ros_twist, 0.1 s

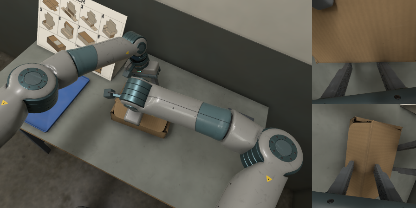R 618 -121 133, 33 -3 -94, 94 -11 33, 49. L 763 -133 58, -4 -34 -94, 11 93 -34, 60. Camera 266 -156 806, 51 -2 -86, 20 -97 14

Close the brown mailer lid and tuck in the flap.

right_twist: {linear: {x: 0.012, y: -0.002, z: 0.014}, angular: {x: 0.00, y: 0.00, z: 0.00}}
right_gripper: {position: 0.048}
left_twist: {linear: {x: 0.000, y: 0.000, z: 0.000}, angular: {x: 0.00, y: 0.00, z: 0.00}}
left_gripper: {position: 0.060}
